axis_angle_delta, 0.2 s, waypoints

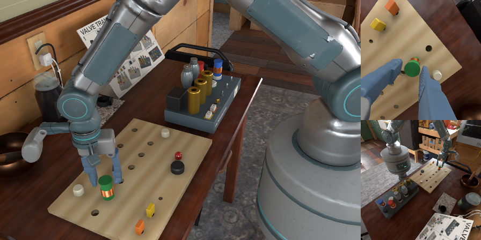R 483 367 85, 0 0 -100, 73 68 0, 43. Camera -32 693 696, 48 -64 -59, -80 -60 0

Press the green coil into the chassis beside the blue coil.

position: 0.0 -0.1 -1.5
